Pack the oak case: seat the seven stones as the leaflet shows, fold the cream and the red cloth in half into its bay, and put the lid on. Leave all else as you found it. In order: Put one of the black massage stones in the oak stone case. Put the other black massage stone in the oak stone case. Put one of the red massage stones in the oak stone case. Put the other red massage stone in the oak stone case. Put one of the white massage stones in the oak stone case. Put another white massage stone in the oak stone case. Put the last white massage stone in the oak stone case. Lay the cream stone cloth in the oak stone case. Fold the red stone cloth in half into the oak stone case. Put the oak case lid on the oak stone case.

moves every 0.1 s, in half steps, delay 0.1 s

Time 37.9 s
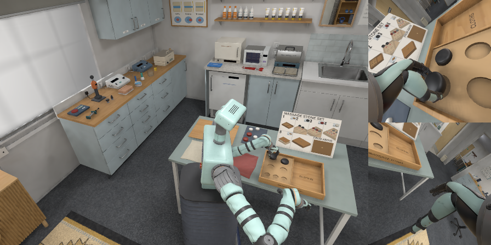C534 R634773426500600500597500526081t513490603i518589604m503590605e561730361 L651805564500600500405500469049t513492605i518430605m503430605e560791561

hold
L499510497
L501522498
L499524497
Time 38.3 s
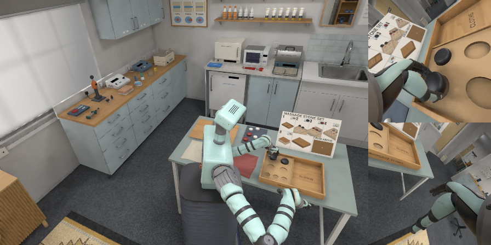C534 R634773426500600500597500526081t513490603i518589604m503590605e561730360 L651806564500600500405500469049t513492605i518430605m503430605e559791562

L496516498
L496508498
hold
hold
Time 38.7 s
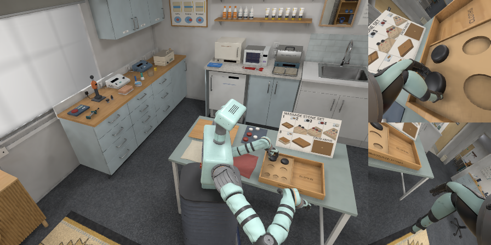C534 R634773426500600500597500526081t513490603i518589604m503590605e561730360 L652810564500600500405500469049t513492605i518430605m503430605e558791563

Lt500487499i500509499m501504499
Lt500496500i500503500m500501500
Lt500501500i500499500m500499500
L496496498t500501500i500499500m500499500
Lt500501500i500498500m500498500
